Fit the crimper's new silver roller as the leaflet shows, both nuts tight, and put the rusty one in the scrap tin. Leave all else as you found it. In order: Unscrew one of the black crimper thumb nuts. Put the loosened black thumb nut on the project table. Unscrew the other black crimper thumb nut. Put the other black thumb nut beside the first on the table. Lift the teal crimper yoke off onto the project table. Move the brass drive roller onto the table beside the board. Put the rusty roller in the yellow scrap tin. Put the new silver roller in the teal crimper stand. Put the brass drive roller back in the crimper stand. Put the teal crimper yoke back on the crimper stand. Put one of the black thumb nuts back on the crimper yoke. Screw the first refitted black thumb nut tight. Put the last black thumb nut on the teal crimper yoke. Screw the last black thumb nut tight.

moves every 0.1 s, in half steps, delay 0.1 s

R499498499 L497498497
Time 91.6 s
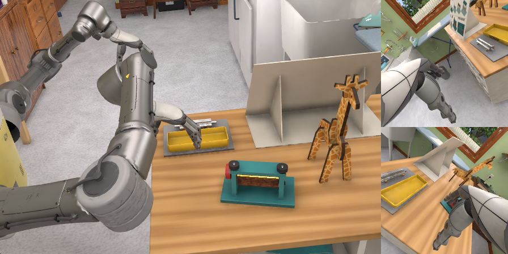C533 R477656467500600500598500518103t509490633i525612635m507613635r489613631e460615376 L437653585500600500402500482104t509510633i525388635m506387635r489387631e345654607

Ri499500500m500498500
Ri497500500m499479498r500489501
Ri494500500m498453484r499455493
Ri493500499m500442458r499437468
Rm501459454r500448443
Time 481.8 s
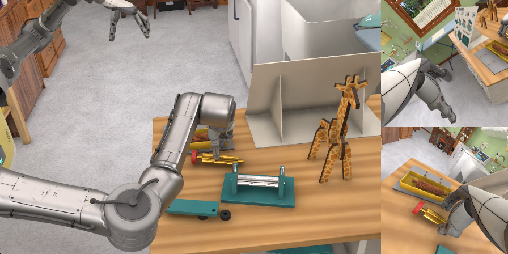C533 R507680485494600501519500598043t514521634i526581636m507581635r489543571e462639384 L437623585500600500402500482104t509510633i525388635m506387635r489387631e345625607

R496528499
R494522500
R497510500
hold
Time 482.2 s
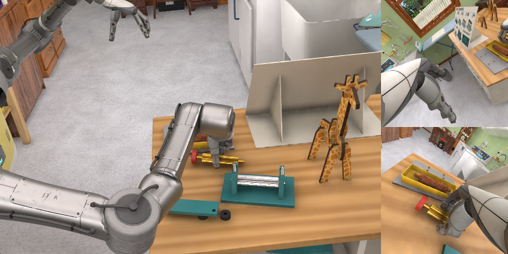C533 R506685485494600501519500598043t514521634i526581636m507581635r489543571e461641384 L437623585500600500402500482104t509510633i525388635m506387635r489387631e345625607

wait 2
Rt500503500i499496500m499497500
R500498497t501504501i499494500m499495500
Ri500494500m500495500
Rt501504500i500494500m500495500
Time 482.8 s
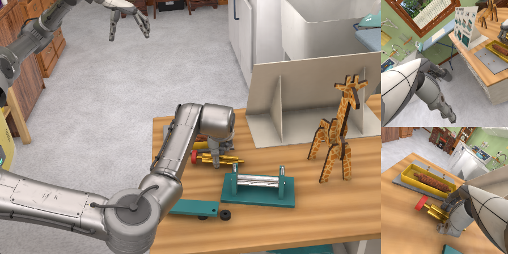C533 R506685485495600501519500598036t514524634i525576636m506578635r489543571e461641384 L437623585500600500402500482104t509510633i525388635m506387635r489387631e345625607

R497498497t501505500i500494500m500495500
Rt501505500i500494500m500495500
Rt501504500i500494500m500495500
Rt501505500i500499500m500495500
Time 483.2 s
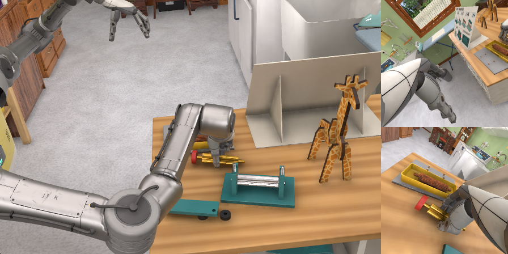C533 R506685485495600501519500598025t515529634i526570636m507572635r489543571e461641384 L437623585500600500402500482104t509510633i525388635m506387635r489387631e345625607

Rt500500499m500495500
Rt501506498i499495498m500498499
Rt501516496i499489497m500494497r500501497
Rt503526492i498486496m499490495r500500497
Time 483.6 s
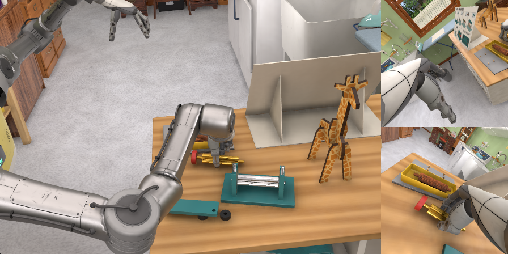C533 R506685485495600501519500598023t515529634i526568635m507569635r489543571e461641384 L437623585500600500402500482104t509510633i525388635m506387635r489387631e345625607

Rt503527491i498486495r500500497
Rt502526491i498486495m499489495r500500497
Rt502526491r500500497
Rt502526492r500500497
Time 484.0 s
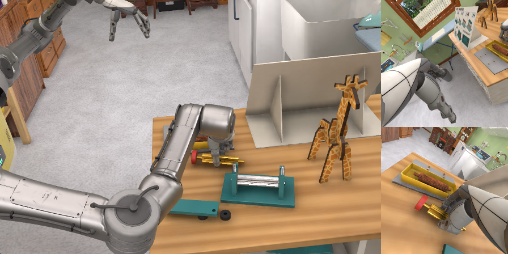C533 R506685485495600501519500598021t515531634i526568635m506569635r489544566e461641384 L437623585500600500402500482104t509510633i525388635m506387635r489387631e345625607

Rt502526492r500501497
R497490497t502526492r500501497
R497482497t502526491r500501497
R497474497t502526491
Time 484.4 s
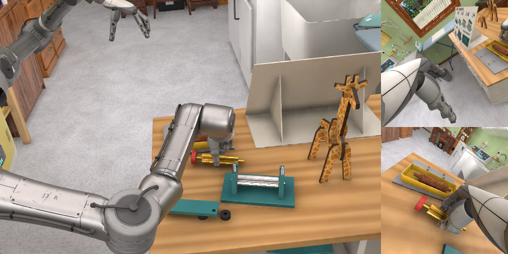C533 R506684485495600501519500598021t515531634i526567635m506568635r489545562e461641383 L437623585500600500402500482104t509510633i525388635m506387635r489387631e345625607

R497468497t502526491r500501498
R499460499t502526491
R499456499t502526491r500502499
R497448500t502526491m500490496
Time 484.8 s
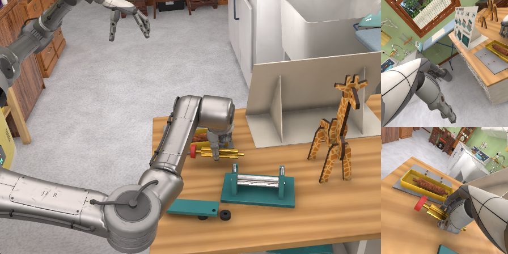C533 R506677485495600501519500598021t515531634i526567635m506568635r489546560e462637383 L437623585500600500402500482104t509510633i525388635m506387635r489387631e345625607

R496442499t502526491
R497442497t502526491
R501448496t502526491
R507458490t502526491
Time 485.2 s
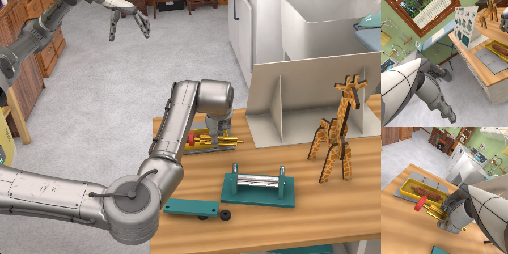C533 R506666485495600501519500598021t515531634i526567635m507568635r489547560e464631384 L437623585500600500402500482104t509510633i525388635m506387635r489387631e345625607

R514464486t502526491
R520472477t502526491
R523478472t502526491
R527484470500500497500t502526491
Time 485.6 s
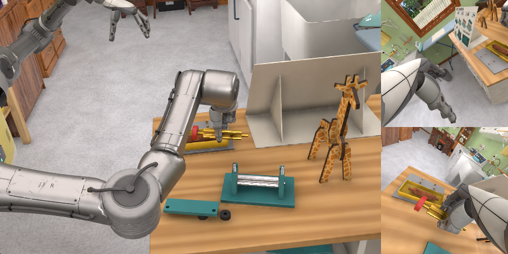C533 R510660481495600501519500598021t515531634i526567635m507569635r489547560e464628382 L437623585500600500402500482104t509510633i525388635m506387635r489387631e345625607

R530488470t502526491
R533490467500500497500t502526491
R533490465500500497500t502526491
R534492463t502526491
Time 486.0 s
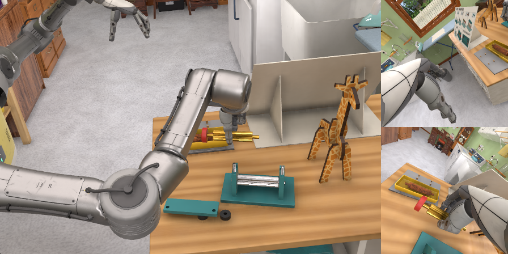C533 R518659475497600501519500598021t515531634i526567635m507568635r489547560e464626381 L437623585500600500402500482104t509510633i525388635m506387635r489387631e345625607

R534492463499500496500t502526491
R535492462t502526491
R535494462t502526491
R533496459500500497500t502526491
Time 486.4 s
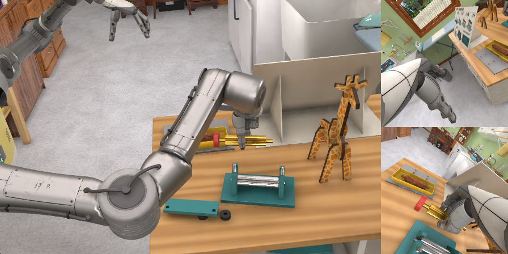C533 R526658467498600501519500598021t515531634i526567635m507568635r489547560e464625380 L437623585500600500402500482104t509510633i525388635m506387635r489387631e345625607

R528496458t502526491e500490494
R518496459t502526491e499492490
R510498462499500499500t502526491e497498489
R500504463t502526491i497486496e493504479
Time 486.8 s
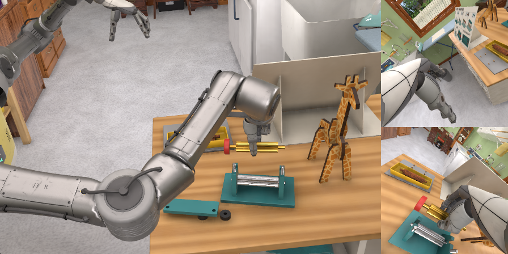C533 R530658459500600500519500598021t515531634i526567635m507568635r489547560e464624376 L437623585500600500402500482104t509510633i525388635m506387635r489387631e345625607

R494506466t502526491e493504476
R493512473t502526491
R496518484t502526491
R497520494t502526491
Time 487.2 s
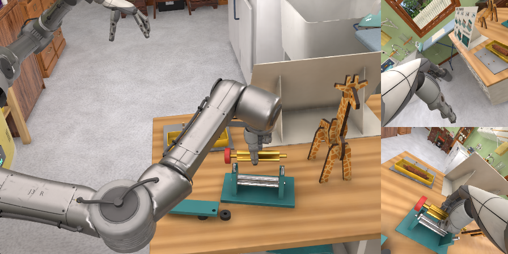C533 R530661454500600500519500598021t515531634i525568636m507568635r489547560e462625372 L437623585500600500402500482104t509510633i525388635m506387635r489387631e345625607

R499514499t502526491
R499504499t502526491
Rt501526491
R497496497t501526491
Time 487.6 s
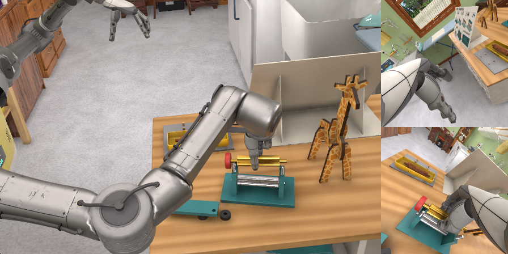C533 R530663453500600500519500598021t515531634i525568636m507568635r489547560e462627372 L437623585500600500402500482104t509510633i525388635m506387635r489387631e345625607

Rt501526491
Rt501526491
Rt501526491
Rt501526491
Rt501526491
Rt501526491
R499498496501502501500t501526491
R499498496501502504500t501526491
R499500496501502507500t501526491
R497500497501502507500t501526491
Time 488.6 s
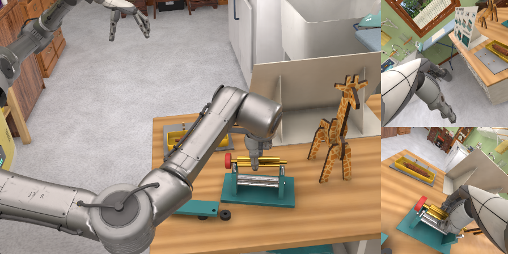C533 R530664453498600500520500598021t515531634i525568636m507568635r489547560e462627372 L437623585500600500402500482104t509510633i525388635m506387635r489387631e345625607

R497502497t501526491
R497502500t501526491
R499502499t501526491
R499502496t501526491
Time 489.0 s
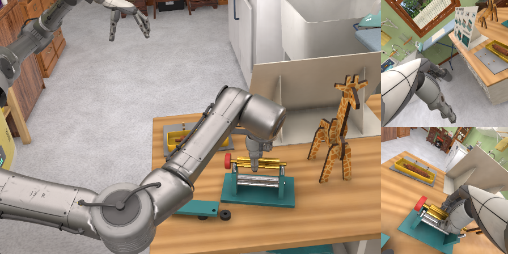C533 R530665454495600501520500598021t515531634i525568636m507568635r489547560e462627373 L437623585500600500402500482104t509510633i525388635m506387635r489387631e345625607

R499504496t501526491
R499506499t501526491
R497506500t501526491m500490497
R497506497t500526491
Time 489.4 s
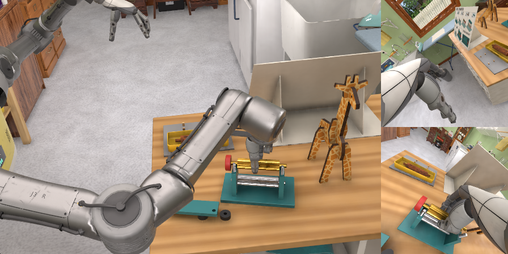C533 R530667453495600501520500598021t515531634i525568636m507569635r489547560e462628373 L437623585500600500402500482104t509510633i525388635m506387635r489387631e345625607

R496506496t500526491
R497504494t500526491m499490496
R497504497t500526491
R497506497t500526491
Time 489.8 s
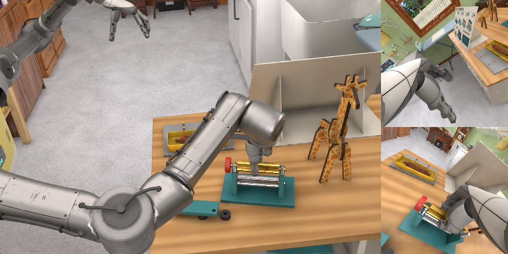C533 R530668453495600501520500598021t515531634i525568636m507569635r489547560e462629373 L437623585500600500402500482104t509510633i525388635m506387635r489387631e345625607

R497508497t500526491
R496508496t500526491
R496510496t500525491i498485495
R496510496t500525491
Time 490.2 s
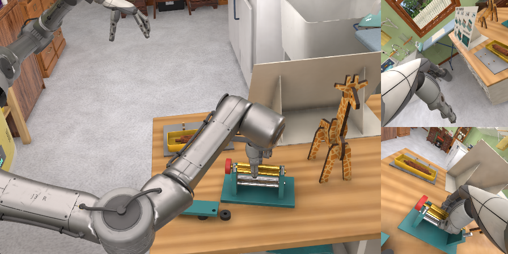C533 R530670453495600501520500598021t515531634i525568636m507569635r489547560e462630373 L437623586500600500402499482104t509510633i525388635m506387635r489387631e345625607

R497510494t500525491
R497508494t500525491m499489495
R496508496t500525491
R497506497t500524491
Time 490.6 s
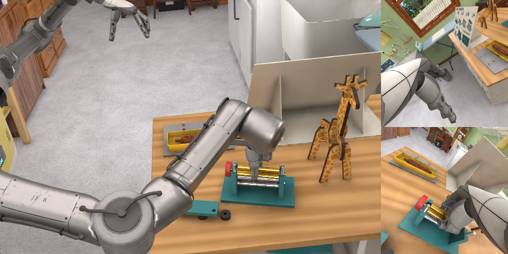C533 R530673453495600501520500598021t515532634i526568636m507569635r489547560e462632373 L437623585500600500402500482104t509510633i525388635m506387635r489387631e345625607

Rt500524491
R497500497t500525492
Rt500525492
R499500496t499525492
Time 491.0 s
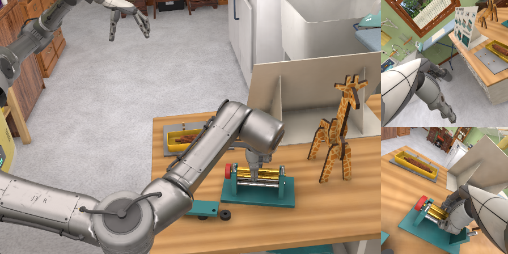C533 R530674453495600501520500598021t515531634i526568636m506569635r489547560e461632373 L437623585500600500402500482104t509510633i525388635m506387635r489387631e345625607

Rt499525492
Rt499525492
Rt499525492
Rt499525491
R497496497t499525491
